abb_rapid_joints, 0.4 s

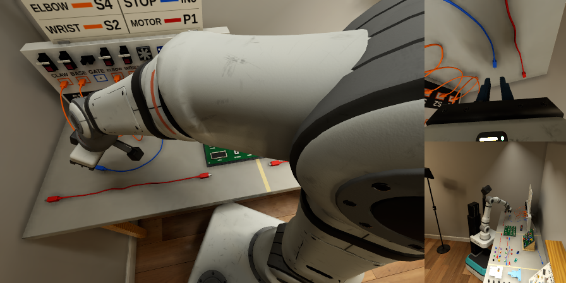R joints -83 10 113 23 27 -36, 90 557 86, -11 55 -83, -98 -19 0, 21. Torso joints 278. Base. Head 21 56. Camera -10 175 498, 52 20 -83, 36 -93 0
MoveAbsJ [-82.9,9.7,112.6,23.1,26.9,-35.9], vmax, fine, tool0;
g_MoveTo 20.9;
Set_torso [278.3];
Set_base [0.0,0.0,0.0];
Set_head [20.9,55.9];

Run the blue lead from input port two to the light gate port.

MoveAbsJ [-84.5,16.7,113.1,24.0,19.5,-35.1], vmax, fine, tool0;
Set_base [0.2,0.1,0.0];
